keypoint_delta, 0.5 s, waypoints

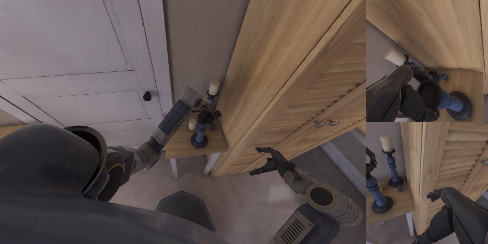R 309 512 175, -42 87 27, 54 0 84, 96, tips 15 -12 123, 23 106 124, 6 106 125, -10 40 66, -22 39 60. L 116 509 409, -1 100 0, -65 0 -76, 66, tips 15 -7 124, 24 -87 125, 6 -88 125, -10 -40 61, -21 -39 55. Base. Camera 1495, 0 80 60, 100 0 0

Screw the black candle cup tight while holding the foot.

R500500500t500500500i500500500r500500500l500500500 L499501502489500580515499417t501486500i500505500m500506499r500499496l500499497 B500500500
